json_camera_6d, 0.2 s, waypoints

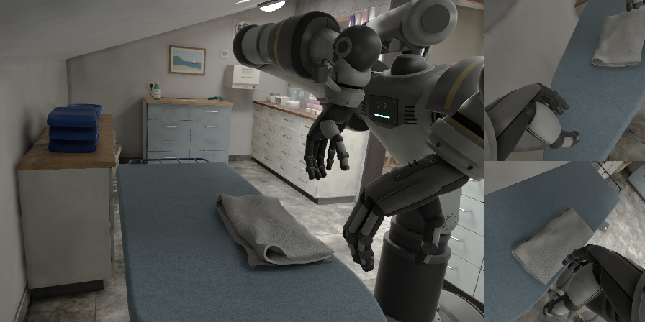R 149 14 606, 10 98 -19, -43 22 87, 68, tips 12 -1 105, 18 79 106, 3 79 105, -10 80 102, -23 78 91. L 159 97 367, 8 96 27, 94 1 -33, 38, tips 12 -14 104, 18 -65 105, 3 -64 105, -11 -65 102, -23 -67 92. Camera 1206, 7 -97 -25
{"right": {"position": [0.149, 0.014, 0.606], "rotation": [-0.895, 0.007, -0.446, -0.433, 0.221, 0.874], "gripper": 0.068, "thumb": [0.012, -0.001, 0.105], "index": [0.018, 0.079, 0.106], "middle": [0.003, 0.079, 0.105], "ring": [-0.010, 0.080, 0.102], "little": [-0.023, 0.078, 0.091]}, "left": {"position": [0.159, 0.097, 0.367], "rotation": [0.319, -0.279, 0.906, 0.944, 0.009, -0.329], "gripper": 0.038, "thumb": [0.012, -0.014, 0.104], "index": [0.018, -0.065, 0.105], "middle": [0.003, -0.064, 0.105], "ring": [-0.011, -0.065, 0.102], "little": [-0.023, -0.067, 0.092]}}

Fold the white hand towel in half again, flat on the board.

{"done": true}
